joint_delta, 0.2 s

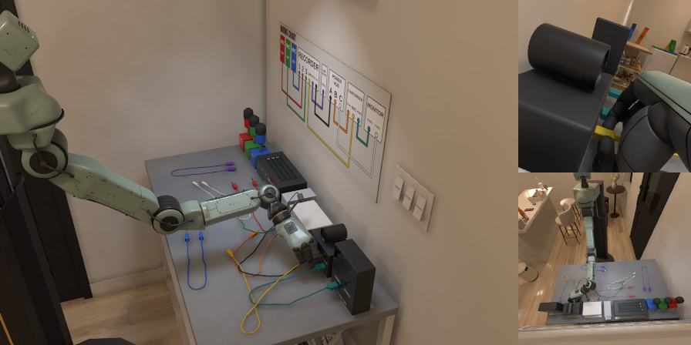R joints -17 41 54 -56 -78 101, 829 38 824, 41 -18 -89, 24 -92 30, 0, tips 21 43 127, 25 68 130, 8 54 76, -14 51 68. Torso joints 566. Base. Camera 612 -1149 1894, 3 85 -52, 100 -4 -1

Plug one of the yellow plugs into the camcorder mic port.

R499499504501499496501t505516492i504483490m500500500r500499500
